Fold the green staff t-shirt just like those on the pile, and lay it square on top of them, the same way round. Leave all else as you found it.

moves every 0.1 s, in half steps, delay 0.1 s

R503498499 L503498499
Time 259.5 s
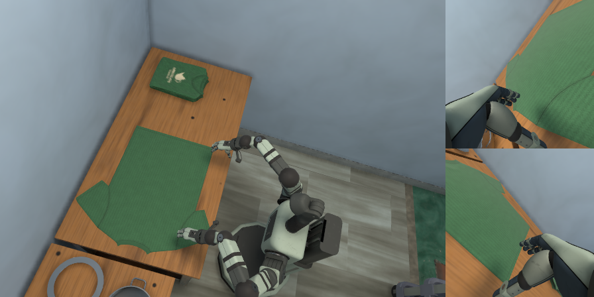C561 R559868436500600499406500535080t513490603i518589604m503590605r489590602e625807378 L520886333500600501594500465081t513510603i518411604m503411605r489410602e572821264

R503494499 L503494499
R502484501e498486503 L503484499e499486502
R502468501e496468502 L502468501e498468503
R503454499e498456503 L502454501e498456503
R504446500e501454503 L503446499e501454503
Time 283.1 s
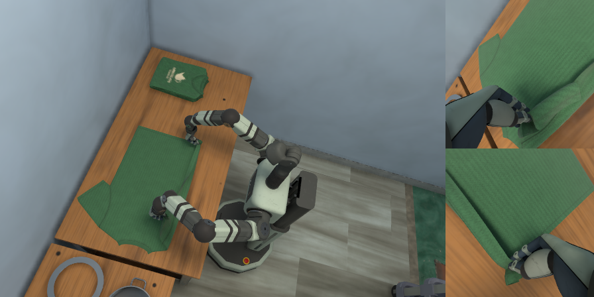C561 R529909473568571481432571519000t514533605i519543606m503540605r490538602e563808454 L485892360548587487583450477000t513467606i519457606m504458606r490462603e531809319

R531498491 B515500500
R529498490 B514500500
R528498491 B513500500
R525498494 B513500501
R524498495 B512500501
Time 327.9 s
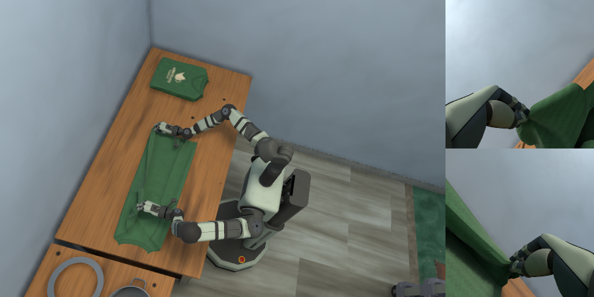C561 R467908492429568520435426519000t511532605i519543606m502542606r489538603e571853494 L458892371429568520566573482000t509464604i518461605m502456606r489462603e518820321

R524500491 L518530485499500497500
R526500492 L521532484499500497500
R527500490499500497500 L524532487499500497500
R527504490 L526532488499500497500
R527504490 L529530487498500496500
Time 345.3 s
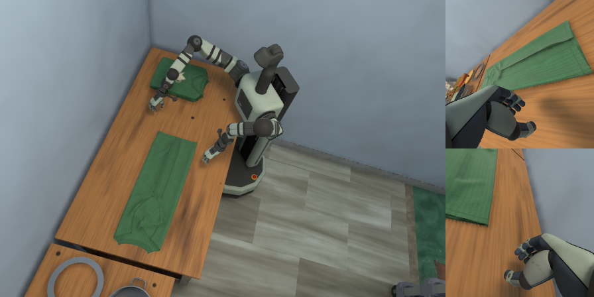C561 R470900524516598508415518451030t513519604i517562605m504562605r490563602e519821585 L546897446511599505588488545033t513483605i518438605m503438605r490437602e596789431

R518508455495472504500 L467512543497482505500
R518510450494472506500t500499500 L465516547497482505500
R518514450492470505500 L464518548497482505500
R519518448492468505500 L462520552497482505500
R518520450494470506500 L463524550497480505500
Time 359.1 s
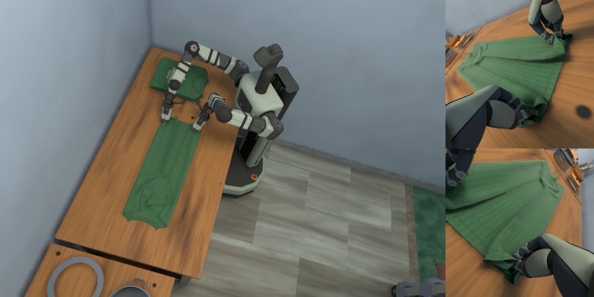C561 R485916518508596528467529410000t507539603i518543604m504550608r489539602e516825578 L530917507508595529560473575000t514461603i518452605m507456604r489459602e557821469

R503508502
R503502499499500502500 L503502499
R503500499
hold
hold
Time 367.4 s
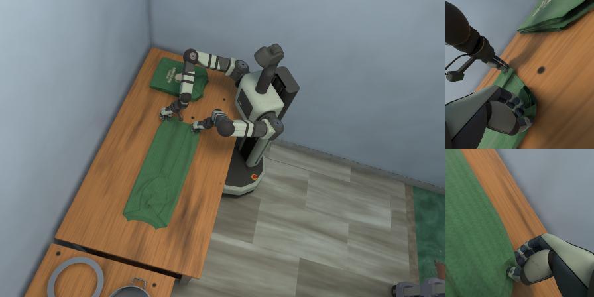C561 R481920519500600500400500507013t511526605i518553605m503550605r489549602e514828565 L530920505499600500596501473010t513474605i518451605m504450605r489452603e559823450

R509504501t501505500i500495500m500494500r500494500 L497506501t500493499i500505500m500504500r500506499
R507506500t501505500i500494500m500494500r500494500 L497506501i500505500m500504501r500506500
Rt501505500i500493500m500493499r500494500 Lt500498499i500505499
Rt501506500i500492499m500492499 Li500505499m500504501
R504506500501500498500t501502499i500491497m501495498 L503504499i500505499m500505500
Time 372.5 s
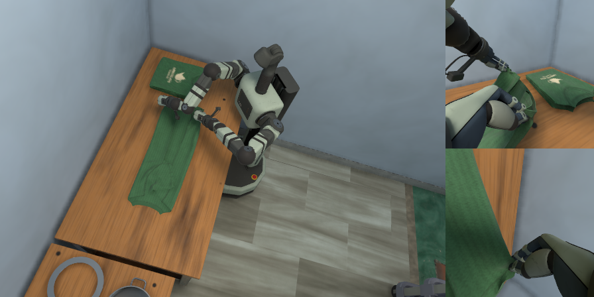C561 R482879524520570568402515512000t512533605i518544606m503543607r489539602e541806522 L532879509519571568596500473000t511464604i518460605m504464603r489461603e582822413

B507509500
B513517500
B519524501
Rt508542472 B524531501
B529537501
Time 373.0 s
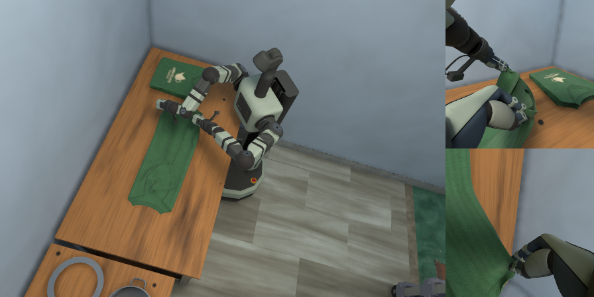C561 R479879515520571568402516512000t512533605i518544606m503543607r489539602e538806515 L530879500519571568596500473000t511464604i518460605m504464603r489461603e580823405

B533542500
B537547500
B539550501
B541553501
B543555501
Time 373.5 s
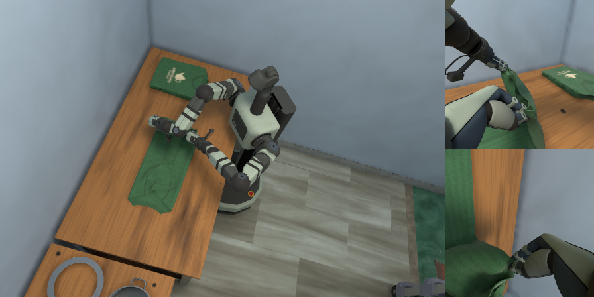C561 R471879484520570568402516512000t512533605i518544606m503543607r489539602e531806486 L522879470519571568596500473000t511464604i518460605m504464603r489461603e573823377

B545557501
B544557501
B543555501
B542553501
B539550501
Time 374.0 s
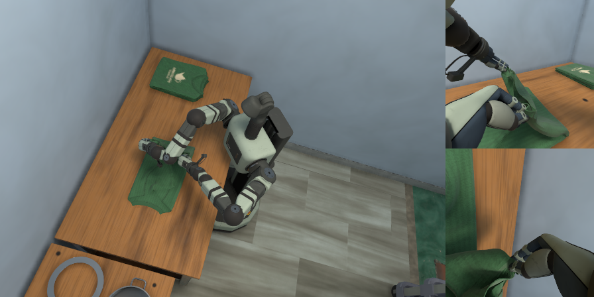C561 R461879447519570568402516512000t512533605i518544606m503543607r489539602e521806450 L512879433519571568596500473000t511464604i518460605m504464603r489461603e564822341

B536547501
B532542501
B528536500
B524530500
B519524500
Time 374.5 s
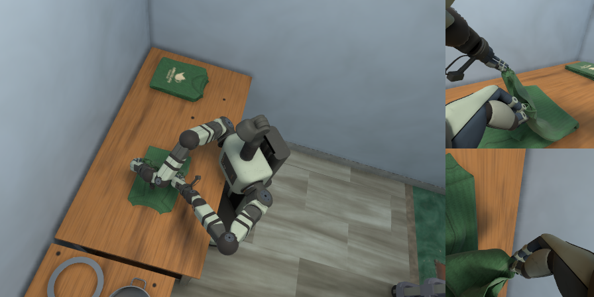C561 R454879419519570569402515512000t512533605i518544606m503543607r489539602e514805421 L505879405519571568596500473000t511464604i518460605m504464603r489461603e556822312

B513517500
B507509500
hold
L503498507
hold
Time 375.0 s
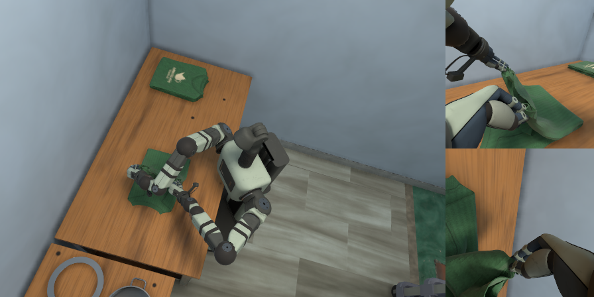C561 R452879412519570568402515511000t512533605i518544606m503543607r489539602e511805412 L503879398519571568596500473000t511464604i518460605m504464603r489461603e553822302

hold
hold
hold
hold
hold
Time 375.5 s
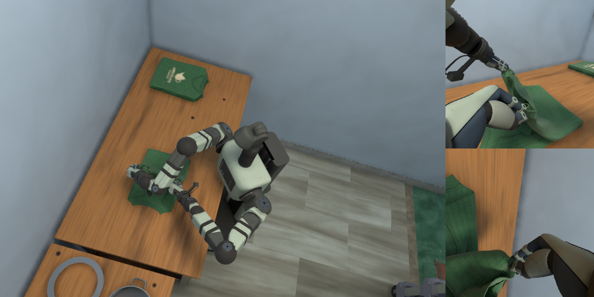C561 R452879412519570568402516511000t512533605i518544606m503543607r489539602e511806411 L503879398519571568596500473000t511464604i518460605m504464603r489461603e554822302

hold
hold
R502500501 L500500500
R498506499 L501506498
R494512499499502502500 L500512496
R490516497 L499516495
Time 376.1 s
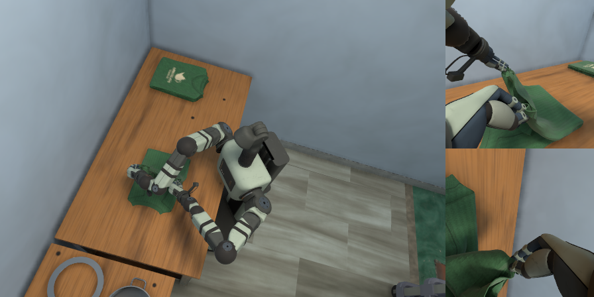C561 R452879412519570568402515511000t512533605i518544606m503543607r489539602e511806411 L503880398519571568596500473000t511464604i518460605m504464603r489461603e554823302

R490518494497500501500 L497518493497500501500
R490520494 L496520491
R489520496496500502500 L496522491
R488524493 L496524491497500501500
R485526491 L497526489
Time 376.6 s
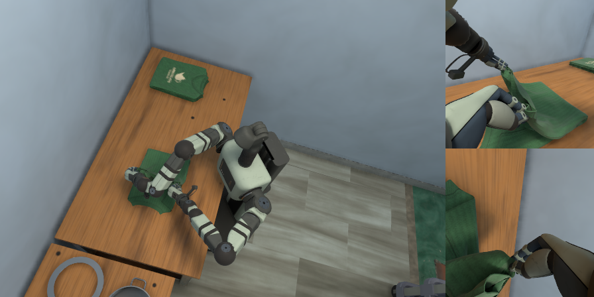C561 R449885410519572567402515512000t512533605i518544606m503543607r489539602e509811409 L502885395519572567596500473000t511464604i518460605m504464603r489461603e553826301

R485528491497498501500 L497526489
R484526493 L495526488497500501500
R484526493497500501500 L495528488
R485528491497500501500 L497528489497500501500
R489528491 L497530486497500501500
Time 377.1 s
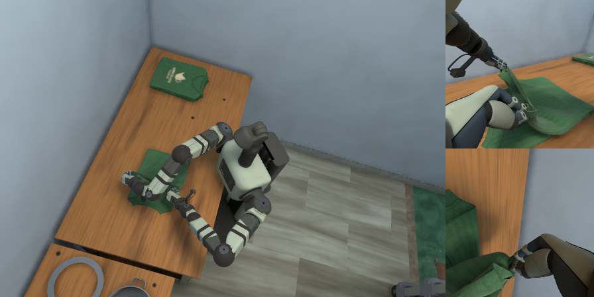C561 R444892407518573566402515511000t512533605i518544606m503543607r489539602e506819407 L500892392518573565596500473000t511464604i518460605m504464603r489461603e553830300

R495528488496500502500 L497528486
R498528487 L498528487497500501500
R498528487 L500528488
R497528489497500501500 L497528489497500501500
R497526489 L497526489497500501500
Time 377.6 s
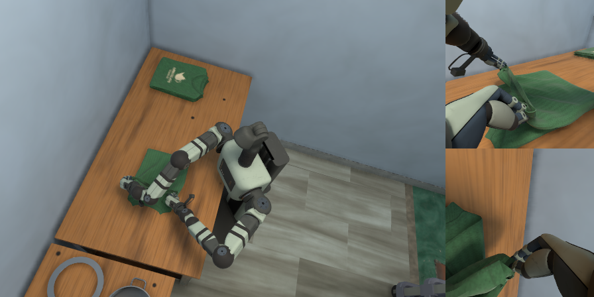C561 R442900404518575564402514511000t512533605i518544606m503543607r489539602e505827404 L499900388518575564596500473000t511464604i518460605m504464603r489461603e553834299

R499524490 L499524490
R501522491497498501500 L499522490497500501500
R501520491 L499520490
R500518493 L500520493
R499516495499500502500 L500518493
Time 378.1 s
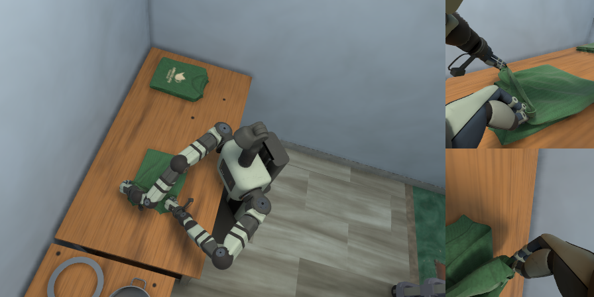C561 R441906400517576563401514511000t512533605i518544606m503543607r489539602e505834402 L498907385517576562596500473000t511464604i518460605m504464603r489461603e552837299

R500512496 L499514495497500501500
R501508498 L499506497e502512497
Le501510498
hold
hold
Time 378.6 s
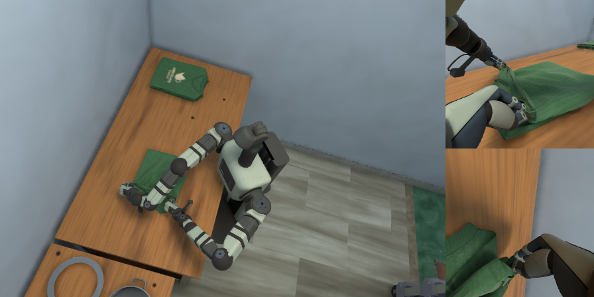C561 R440910399517576562401513511000t511533605i518543606m503543607r489539602e505838401 L498910383517577562596500473000t511464604i518460605m504464603r489461603e553840298

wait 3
R503498507
hold
R502498504
hold
hold
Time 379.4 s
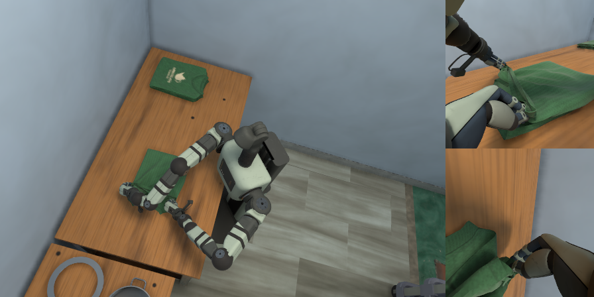C561 R440910399517576562401513511000t511533605i518543606m503543607r489539602e505837401 L498910383517577562596500473000t511464604i518460605m504464603r489461603e553840298

R499500502497502501500t507538477i497477488m502486492r500502500 L503502499t507467479i496521488m501505497r500498500
R498504499496502500500t503518491i499494496m500501497r500507500 L503506495497500501500t504485492i499504497m500492501r500493500
R495506497493500500500t502492499i500513500m501514499r499520501 L505506491495500501500t502511501i500484501m498478504r499481501
R493506496490500501500t501482500i499520500m501517499r499525501 L506504490492500502500t502523502i500479501m499476503r499478501
R490500494488500505500t501477501i499520499m501516499r500517500 L507502488489500503500t502528502i499479499m499480502r501485499
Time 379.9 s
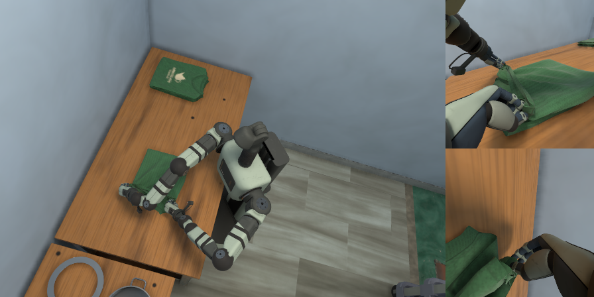C561 R439911398517579559401513511006t512532604i518550606m503551606r488552603e504838402 L498911381517578560596500473003t512466603i519451606m502451605r488449603e553840298

R490498494486500503500t500485500i500511499m500511499r501508499 L506498485486500503500t500516500i499488499m501489499r501491499
R489496491484500504500t500495500m500505500 L507494484484500504500t500505499i499496499r501495499
R490492489483500506500i500500501 L506492482483500506500t500499500
R489486487483500506500i500499500 L504486481483500506500
R491482488481500505500i500499500 L504482481481500505500
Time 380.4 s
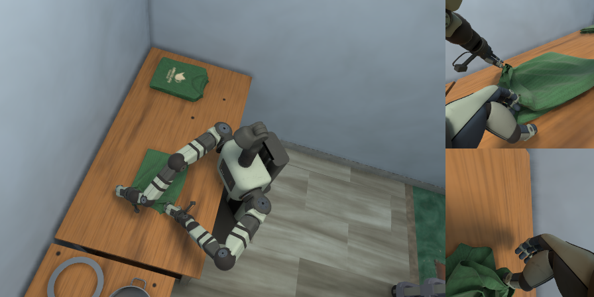C561 R436910394514587548401511509038t513514605i518565606m503565606r489564603e502834405 L500911376513586549596500473038t513486604i518435605m503436605r490435602e555835298

R493476489478500506500 L502478485478500506500
R496472491477500507500 L500472488477500507500
R500466496475500506500 L497464493474500508500
R504462500473500507500 L496460500473500507500
R510462503473500507500 L493460508473500507500
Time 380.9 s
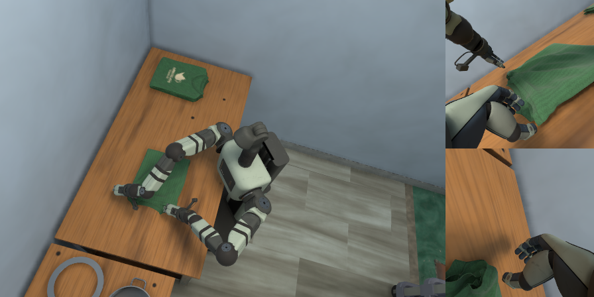C561 R434903390509595530401507507037t513514605i518564605m503564606r489564602e499823413 L499904372508595530596501474037t513486605i518436605m503436605r490435602e555824301

R516462507473500507500 L490462513473500507500
R517466510473500507500 L490464517473500507500
R518470513475500506500 L491468518475500506500
R517476515478500506500 L495476520478500506500
R515482514483500506500 L496482519483500506500
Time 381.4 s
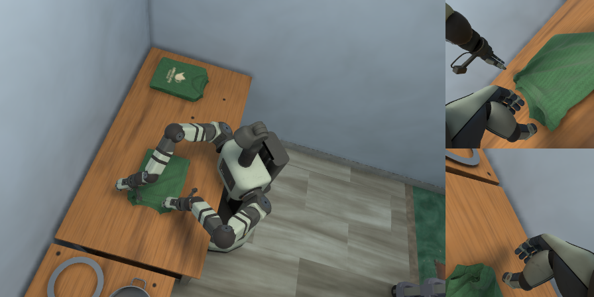C561 R437895392502600506400502506037t513514605i518564605m503564606r489564602e497809430 L497895375502600507596500474037t513485605i518436605m503436605r490435602e550808314

R511490509489500503500 L497490512490500506500
L501496503496500502500
hold
hold
hold
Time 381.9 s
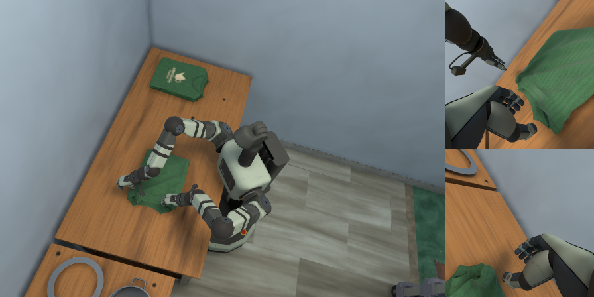C561 R439893393500600499400500506037t513514605i518564605m503564606r489564602e497805437 L496893377500600501596500474037t513485605i518436605m503436605r490435602e548804321

hold
R501498503501500498500t500497500i500504500m500503500r500504500 L501498503499488497500t500504500i500497500m500497500r500497500
R502498501502500497500t500493500i500507500m500507500r500507500 L502498501498476496500t500507500i500493500m500493500r500493500
R502500501500502496500t500490500i500510500m500510500r500510500 L501498503497470493500t500510500i500490500m500490500r500490500
R501500503500502496500t500491500i500509500m500509500r500509500 L502498501499470495500t500509500i500491500m500491500r500491500e485494537
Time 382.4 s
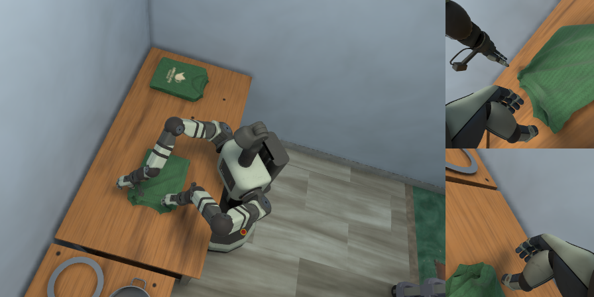C561 R439893393502600500400502506047t512510605i518569605m503569606r489569603e497805436 L496894377502600500599498484047t513490605i518431605m503431605r490430602e547803325

R501500503500500496500 L502498501499468495500
R502498501499500495500 L504500500500466496500
R502498501499502495500 L503500499500466496500
R502500501499502495500 L502498501500466496500
R502500501500500496500 L502498501500466496500
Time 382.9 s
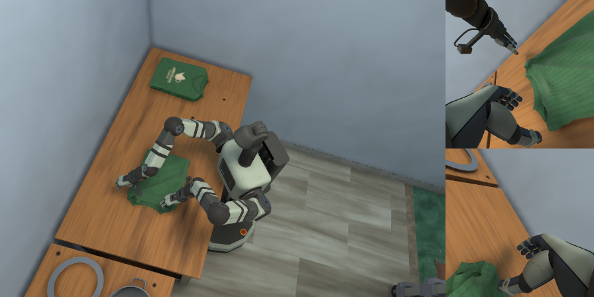C561 R438893393507600500401507508061t512503605i518576605m503576606r489577603e496806437 L496894377507600501599493514061t513497605i518424605m503424605r490423602e544800335

R502500501500500496500 L503500499500466496500
R502500501500500496500 L504500500500466496500
R502500501500500493500 L504500500501464494500
R502500501500502493500 L503500499503464495500e486512520
R501500503499502495500 L503502499503464495500
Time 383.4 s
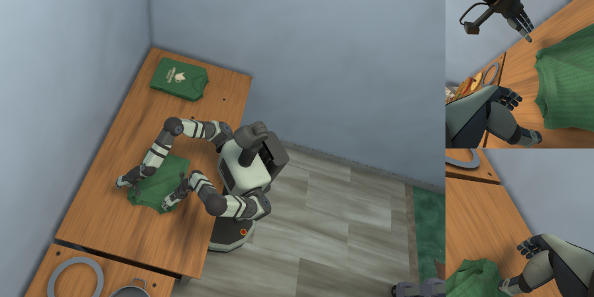C561 R438893393512599499401513508061t512502605i518576605m503576606r489577603e496807437 L497894377511599506588487545061t513498605i518424605m503424605r490423602e542800344

R502502501499500495500 L503502499502464497500
R502502501499500495500 L504502498502464497500
R502502501501502494500 L505502499505464496500
R502502501501502494500 L505502499505462496500e495504520
R503502499499500495500 L504504498504462498500e498500527
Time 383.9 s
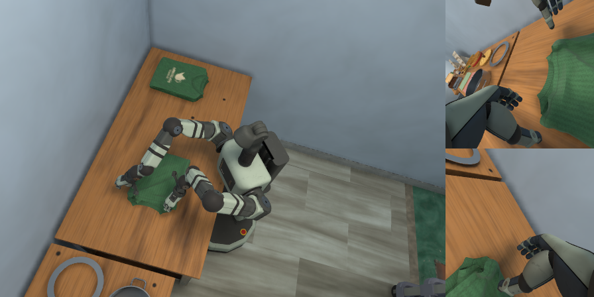C561 R438894394518598499402518509061t512502605i518576605m503576606r489577603e495808437 L497895377513598513568482571061t513498605i518424605m503424605r490423602e539802348

R502502501499500495500 L503502499504462498500
R502502501499502495500 L504502500505462496500
R502504501499502495500 L504504498507462497500
R502504501499500495500 L504506498505462499500
R502506501501500494500 L505506499505462499500e498502515
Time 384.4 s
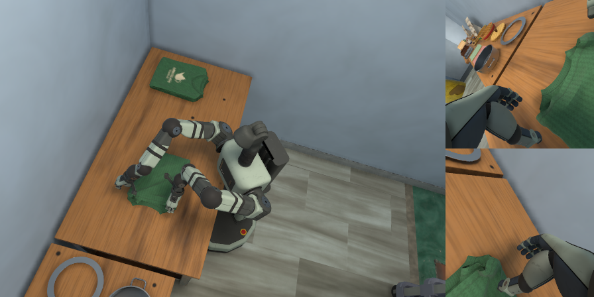C561 R438896394523597497403523509061t512502605i518576605m503576606r489577603e494810437 L497896377510597522539476589061t513498605i518424605m503424605r490423602e537803352

R502504501501502494500 L507506500505462499500
R504504500499502495500 L505504499504464500500
R503506499499500495500 L505506499506464501500
R502508501499500495500 L505506499507462500500
R502508501500500493500 L505508499507462500500
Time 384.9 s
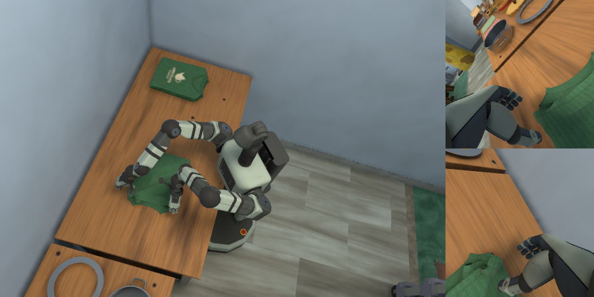C561 R438897394529596497405529510061t512502605i518576605m503576606r489577603e493812436 L498898378502596529506471596061t513498605i518424605m503424605r490423602e536805354

R502506501 L505508499506462501500e497504501
R503506499500502496500 L505508499506464501500e497502501
R502506501499502495500 L507506500506464501500
R502510501500502493500 L507510500506464501500
R502510501500500493500 L505510499505464503500
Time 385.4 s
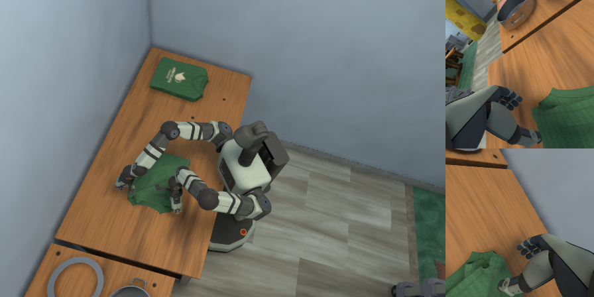C561 R438900395534594496407534511061t512502605i518576605m503576606r489577603e492814436 L499900378491594533474465590061t513498605i518424605m503424605r490423602e535807352

R503510499500500496500 L505510499505464503500
R502510501500502496500 L507510500505464503500
R503510502499502495500 L509510501505464503500
R503510502499500495500 L506510501504466505500
R502510501499500495500 L506512501504466505500
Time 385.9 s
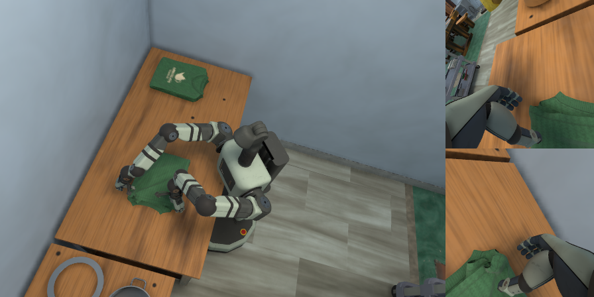C561 R438903395539592495409539511061t512502605i518576605m503576606r489577603e491817435 L499903378477592532447461575061t513498605i518424605m503424605r490423602e533812347

R502512501500500496500 L506512501504466505500e497514486
R502512501500502496500 L506512501505466503500e499506490
R503510499499502495500 L504512500504466505500
R503510499499500495500 L504512500504468505500
R503512502499500495500 L506512501502470504500
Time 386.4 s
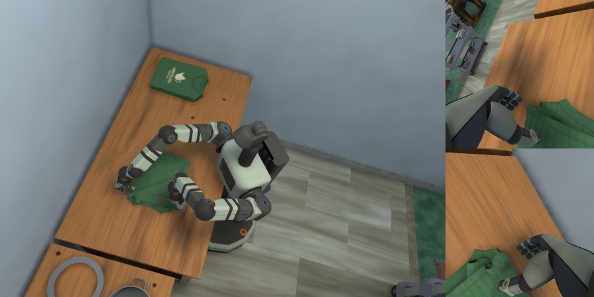C561 R438906395544590494411544512061t512502605i518576605m503576606r489577603e490820434 L499906378464590526428456554061t513498605i518424605m503424605r490423602e532814343

R502512501500500496500 L506512501502470504500
R502512501500502496500 L506512501501470505500
R504508500 L504508500502482504500
hold
L503498499500500500500
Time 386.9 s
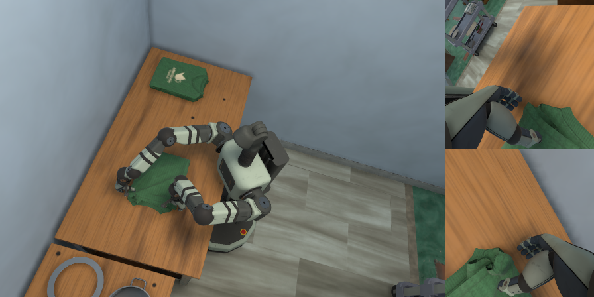C561 R438909395547588494413547512061t512502605i518576605m503576606r489577603e489823432 L500909378457588519420453536061t513498605i518424605m503424605r490423602e531818339

L504498500
R502498501
hold
hold
L504498498
hold
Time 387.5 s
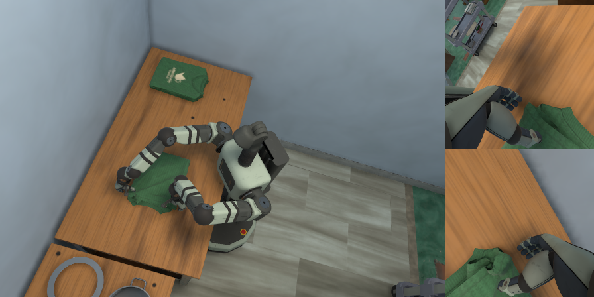C561 R438909395547588494413547512061t512502605i518576605m503576606r489577603e489823433 L500909378457588519419453536061t513498605i518424605m503424605r490423602e531818339

hold
hold
R504502500 L502502501
R505508499 L500510500
R508514498 L499516502500498500500
R508514498 L500520504
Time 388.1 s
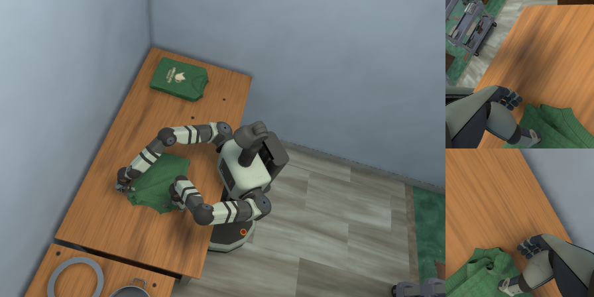C561 R438910395547588494413547512061t512502605i518576605m503576606r489577603e489824433 L500910378457588519419453536061t513498605i518424605m503424605r490423602e531819339

R510512499 L500522504
R513510498497498501500 L500524504
R511508497 L500522504
R508506498 L500518504
R507504500 L501512503
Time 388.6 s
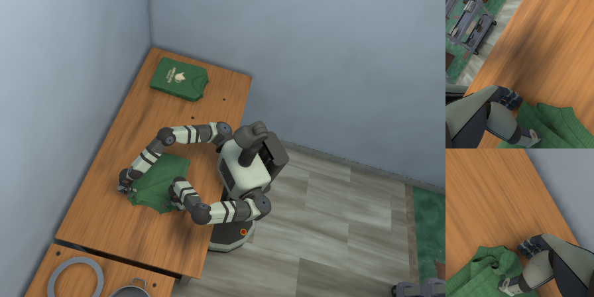C561 R440913394547588494412547511061t512502605i518576605m503576606r489577603e488825434 L499916379457588519419453535061t513498605i518424605m503424605r490423602e529823341

L503508499
R503498499
R503500499
hold
hold
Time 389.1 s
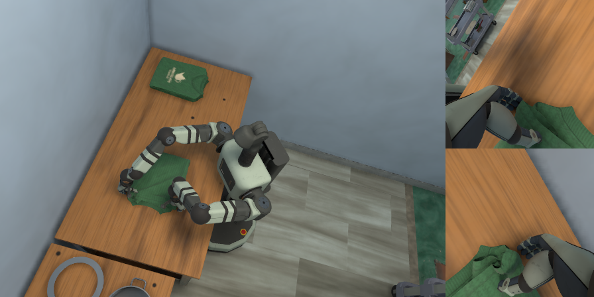C561 R441914394547588494412547511061t512502605i518576605m503576606r489577603e488825434 L499918379457588519419453535061t513498605i517425605m503424605r490423602e529824342

R503500499 Li500498501
hold
L500502500
Li501497500
hold
Li501497499
hold
R502500501 Li500496499
R502504501
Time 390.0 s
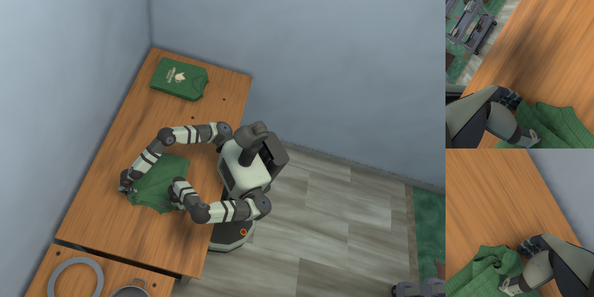C561 R441915394547588494412547511061t512502605i518576605m503576606r489577603e488825434 L499918379457589518419454535061t513498605i518425605m503424605r490423602e529824342

R503506499
R503506499
R503506499
R503506499 Li501496500
R503506499
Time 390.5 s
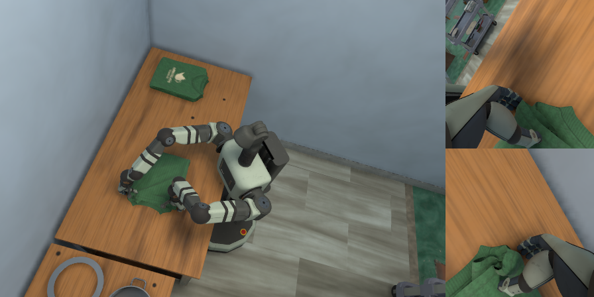C561 R441916394547588494412547511061t512502605i518576605m503576606r489577603e488826433 L499918379457588518419453535061t513498605i517424605m503424605r490423602e529824342

R502506501
R503506502
R504498500 L501500498500500500500
hold
R503498499
